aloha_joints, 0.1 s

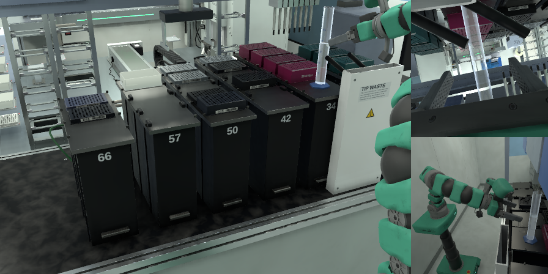R joints 11 12 23 11 22 19 -72, 704 -360 1405, 88 18 -44, -20 98 -1, 90. Torso joints 480. Camera -265 480 1697, 83 -34 -45, -38 -92 -1
[0.184, 0.205, 0.399, 0.196, 0.392, 0.330, -1.257, 0.82, 0.480]

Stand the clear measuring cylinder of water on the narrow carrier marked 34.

[0.243, 0.170, 0.401, 0.225, 0.329, 0.330, -1.251, 1.00, 0.480]
